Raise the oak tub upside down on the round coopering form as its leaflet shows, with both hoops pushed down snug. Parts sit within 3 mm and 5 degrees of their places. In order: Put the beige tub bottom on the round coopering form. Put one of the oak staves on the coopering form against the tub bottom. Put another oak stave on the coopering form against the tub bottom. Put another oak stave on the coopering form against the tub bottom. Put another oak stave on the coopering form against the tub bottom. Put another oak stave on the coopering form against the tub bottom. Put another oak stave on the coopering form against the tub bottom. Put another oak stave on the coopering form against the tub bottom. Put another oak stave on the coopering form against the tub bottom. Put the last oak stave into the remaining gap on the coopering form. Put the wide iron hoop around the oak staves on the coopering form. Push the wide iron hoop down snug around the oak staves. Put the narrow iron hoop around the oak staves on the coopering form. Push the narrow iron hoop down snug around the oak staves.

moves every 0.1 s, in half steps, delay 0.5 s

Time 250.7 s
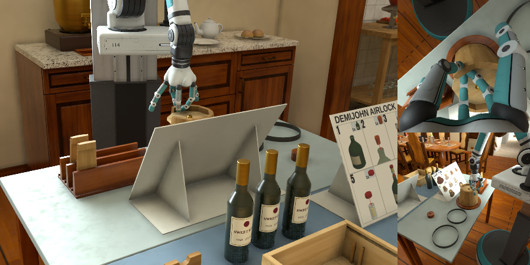C521 R488614617498599515556514418011t500486647i589471645m507511647r492511646l411471645e464459641

R444470441t500493499i508497496m505506499r496505500l492497496
R427474421498500501500t500490500i513496492m506508500r494508501l487496492
R416482413496498502500i513496492m506508500r494508501l487496492
R411490409i513496491l488496491
R409496408497500504500i510497493m502502500r498502500l488496491
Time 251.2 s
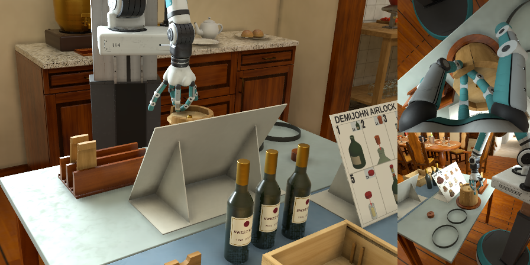C521 R486612615498599515556514418016t500483647i589471645m509513647r491513646l411471645e461458642

R405498405497500504500i508498494l491497493
R406498403i506498495l494498495
R408502402496500502500
R413506403495500503500
R416504404496498505500
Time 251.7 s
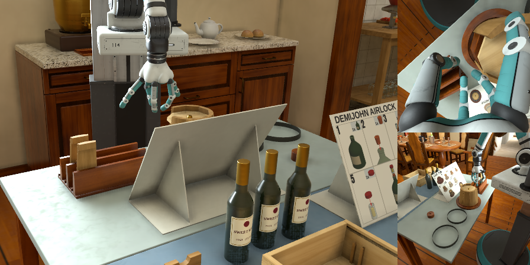C521 R468607595497599513557513419037t500474647i603466637m515521646r485521647l397466637e451458637

R416502409
R422502417496500502500
R432504427496500502500
R451504445
R467506463
